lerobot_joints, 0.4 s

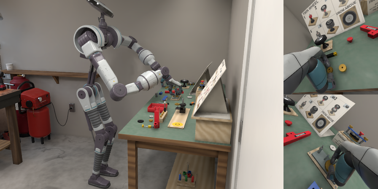R joints 46 12 -49 97 15 -76 29, 679 116 875, 3 0 -100, 91 40 3, 0, tips 24 44 133, 27 72 135, 9 56 79. L joints 18 85 -42 116 22 -45 82, 514 524 849, 3 1 -100, -94 -34 -3, 12, tips 24 -36 133, 26 -81 135, 8 -54 93. Torso joints 544. Base. Camera 1062 -2058 1455, -30 92 -25, 95 30 0
{"right_j1.pos": 46.1, "right_j2.pos": 11.9, "right_j3.pos": -49.1, "right_j4.pos": 97.3, "right_j5.pos": 15.0, "right_j6.pos": -75.5, "right_j7.pos": 28.8, "right_grip.pos": 0, "right_thumb_x.pos": 24.3, "right_thumb_y.pos": 43.6, "right_thumb_z.pos": 133.4, "right_index_x.pos": 26.9, "right_index_y.pos": 72.0, "right_index_z.pos": 135.4, "right_middle_x.pos": 8.7, "right_middle_y.pos": 55.6, "right_middle_z.pos": 78.9, "left_j1.pos": 18.3, "left_j2.pos": 85.0, "left_j3.pos": -41.6, "left_j4.pos": 115.9, "left_j5.pos": 22.5, "left_j6.pos": -45.4, "left_j7.pos": 82.2, "left_grip.pos": 10, "left_thumb_x.pos": 23.9, "left_thumb_y.pos": -35.6, "left_thumb_z.pos": 133.2, "left_index_x.pos": 26.1, "left_index_y.pos": -80.8, "left_index_z.pos": 135.0, "left_middle_x.pos": 8.4, "left_middle_y.pos": -54.2, "left_middle_z.pos": 93.2, "t1.pos": 543.7, "forward.pos": 0.0, "left.pos": 0.0, "turn_left.pos": 0.0}

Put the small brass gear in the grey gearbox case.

{"right_j1.pos": 46.1, "right_j2.pos": 11.8, "right_j3.pos": -49.1, "right_j4.pos": 97.2, "right_j5.pos": 14.9, "right_j6.pos": -75.5, "right_j7.pos": 28.8, "right_grip.pos": 2, "right_thumb_x.pos": 24.3, "right_thumb_y.pos": 41.3, "right_thumb_z.pos": 133.3, "right_index_x.pos": 26.9, "right_index_y.pos": 74.1, "right_index_z.pos": 135.4, "right_middle_x.pos": 8.7, "right_middle_y.pos": 54.8, "right_middle_z.pos": 79.5, "left_j1.pos": 18.3, "left_j2.pos": 84.9, "left_j3.pos": -41.6, "left_j4.pos": 115.8, "left_j5.pos": 22.3, "left_j6.pos": -45.4, "left_j7.pos": 82.2, "left_grip.pos": 0, "left_thumb_x.pos": 24.8, "left_thumb_y.pos": -40.1, "left_thumb_z.pos": 131.6, "left_index_x.pos": 27.2, "left_index_y.pos": -74.2, "left_index_z.pos": 133.5, "left_middle_x.pos": 8.4, "left_middle_y.pos": -54.2, "left_middle_z.pos": 91.2, "t1.pos": 543.7, "forward.pos": 0.0, "left.pos": -0.1, "turn_left.pos": 0.0}
